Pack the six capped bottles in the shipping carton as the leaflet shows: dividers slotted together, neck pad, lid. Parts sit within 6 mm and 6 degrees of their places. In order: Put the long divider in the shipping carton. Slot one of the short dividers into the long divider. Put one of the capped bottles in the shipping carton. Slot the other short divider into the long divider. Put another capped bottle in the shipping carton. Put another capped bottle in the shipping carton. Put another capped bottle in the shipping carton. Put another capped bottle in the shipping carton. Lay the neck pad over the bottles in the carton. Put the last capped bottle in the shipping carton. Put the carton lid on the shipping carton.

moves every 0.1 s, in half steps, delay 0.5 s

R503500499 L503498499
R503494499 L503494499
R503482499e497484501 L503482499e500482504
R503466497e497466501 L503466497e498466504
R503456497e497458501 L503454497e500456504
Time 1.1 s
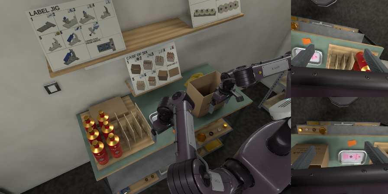C548 R592701404500600500416500446110e667632414 L516701363500600500416500445110e524627287

R503448497e497456497 L503446497e504454506
R503452499e496458498 L503452499e504456506
R503458499e497460501 L503458499e499460506
R503460499e497460501 L503460499e499460506
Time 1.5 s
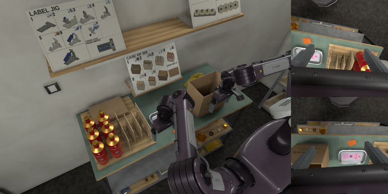C548 R592699405500600500416500446110e666631414 L516698364500600500416500445110e525625287

R503460499e497460501 L503460499e499460506
R503462499e497462501 L503460499e498460506
R503464497e498462504 L503462499e498460506
R503472497e498466506 L503470497e494462504
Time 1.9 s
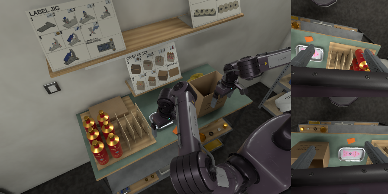C548 R592687404500600500416500446110e666618413 L516686363500600500416500445110e525613287

R503484499
hold
hold
R503498499
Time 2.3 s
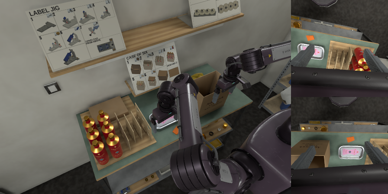C548 R592679405500600500416500446110e666612413 L516678364500600500416500446110e525607287

hold
hold
B501503500
B504509499
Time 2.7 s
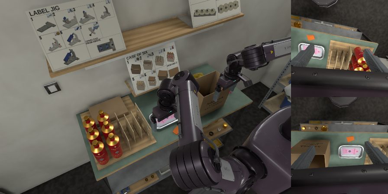C548 R592677405500600500416500445110e666607414 L516676363500600500416500445110e524602287

B508516497
B511523496
L490502498 B514530495
B518536494
B521542493
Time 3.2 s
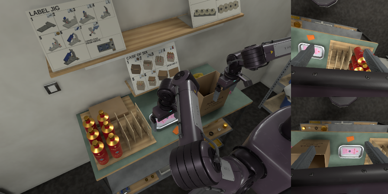C548 R591677404500600500416500446110e665607414 L516676363500600500416500445110e523602287

B522546493
B524550492
B525553491
B527556491
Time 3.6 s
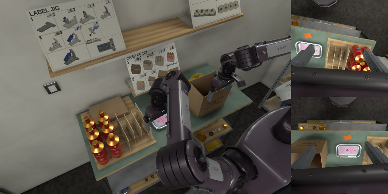C548 R582677404500600499416500446110e656607412 L506676364500600500416500446110e513602287

B528558491
B528558491
B527558491
B527556491
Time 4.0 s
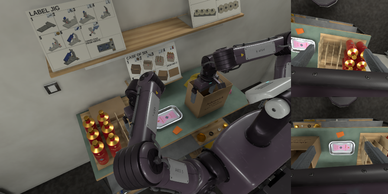C548 R558677402500600500414500449110e630607407 L481676363500600500414500449110e483602287

B526554491
B525551492
B522547492
B520542493
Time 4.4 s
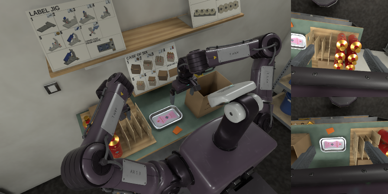C548 R535677400500600500413500451110e611607405 L457676364500600500413500451110e461602287

B518537494
B515531495
B512524496
B509518497
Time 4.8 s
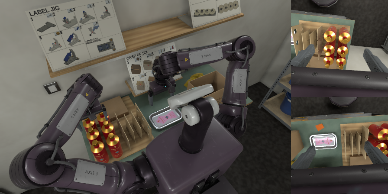C548 R511677399500600500412500453110e586607402 L431676365500600500412500453110e433602288

B505511498
hold
hold
hold
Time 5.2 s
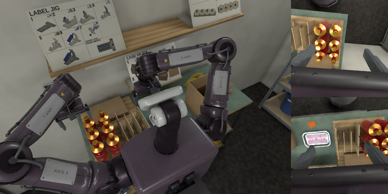C548 R493677399500600500411500455110e570607400 L414676366500600500411500455110e414602289

hold
hold
R496500498500500500496
R500500500500498500500
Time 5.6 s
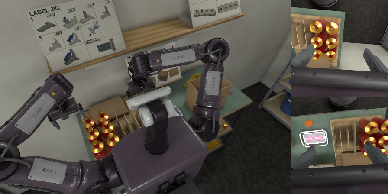C548 R488677399500600500410500456110e565607399 L408676367500600500410500456110e408602290

R504502502500494500492e501492492 L503498497
R507504503500488500500e505486483
R509506504500482500496e506484481
R509510508500476500500e505486483
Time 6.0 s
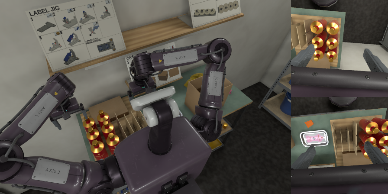C548 R489676399500600500410500456110e564607399 L409676367500600500410500456110e409602290

R509514515500472500496e505488483
R508516517500468500500
R510516517502464501496
R511516515501464503500
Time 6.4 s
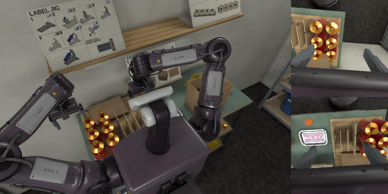C548 R489677400500600499413500451102e565606398 L409676367500600500410500456110e408602290

R511516515500464500496e504500502
R511516515500464500500
R511516515500464500496
R511518515500464500500
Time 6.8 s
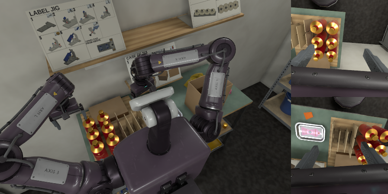C548 R490680403501600499425500434094e566603394 L409676367500600500410500456110e409602290

R511518515500464500496
R511518515500464500500e500500500
R510518517502464501496
R511518515502462501500
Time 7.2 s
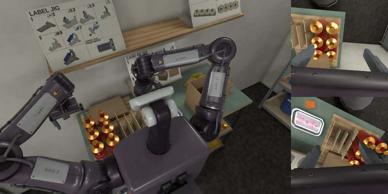C548 R492684407500600500447500415086e568604395 L409676367500600500410500456110e408602290

R511516515500462500496e500516520
R509516515500464500500
R510518517500464500496
R510518517500464500500
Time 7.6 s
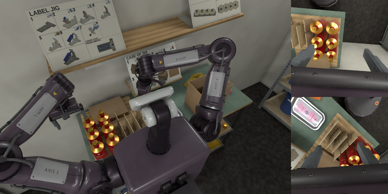C548 R494688411501600499473499404078e568605395 L409676367500600500410500456110e409602290

R511516515500464500497
R512516514502464501500e502516516
R511518515502464501496
R509518515500464500500
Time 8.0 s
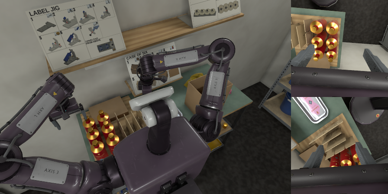C548 R496693415501600500505500400066e569607398 L409676367500600500410500456110e408602290

R506518516500464500497
R505518515500464500500
R503518512500464500496e498520521
R504520510500464500500
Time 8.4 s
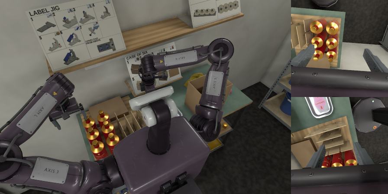C548 R498697419500600500533500406059e570610401 L409676367500600500410500456110e408602290

R503520512502464501497
R503518512502464501500
R503518512500464500497e495522517
R503520512500464500500
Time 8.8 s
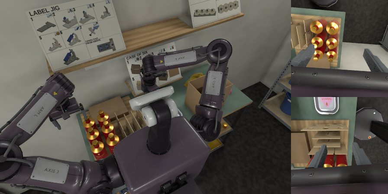C548 R499701423500600500555499417056e569610401 L409676367500600500410500456110e408602290

R503520512500464500496
R503520512500462500500
R503520512500462500497e497520518
R503518512502464501500
